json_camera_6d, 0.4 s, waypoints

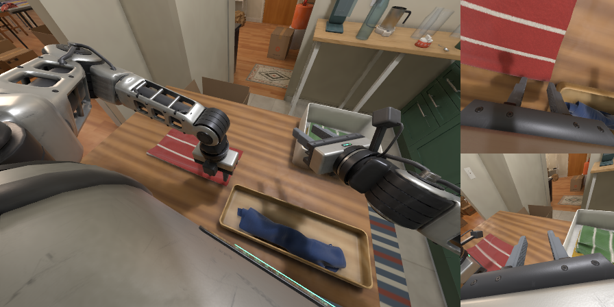R 188 -53 376, -22 -54 81, 97 -19 14, 42. L -38 66 485, 0 58 82, 93 30 -21, 42. Base. Head 29 54. Camera 1339, 0 -58 -81
{"right": {"position": [0.188, -0.053, 0.376], "rotation": [-0.077, -0.819, -0.568, 0.973, -0.186, 0.136], "gripper": 0.042}, "left": {"position": [-0.038, 0.066, 0.485], "rotation": [0.372, -0.758, 0.536, 0.928, 0.305, -0.213], "gripper": 0.042}, "base": [0.000, 0.000, 0.000], "head": [0.500, 0.948]}

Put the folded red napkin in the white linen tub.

{"right": {"position": [0.188, -0.053, 0.376], "rotation": [-0.077, -0.819, -0.568, 0.973, -0.187, 0.137], "gripper": 0.042}, "left": {"position": [-0.037, 0.091, 0.520], "rotation": [0.365, -0.756, 0.544, 0.931, 0.296, -0.213], "gripper": 0.042}, "base": [0.000, 0.000, 0.000], "head": [0.500, 0.948]}
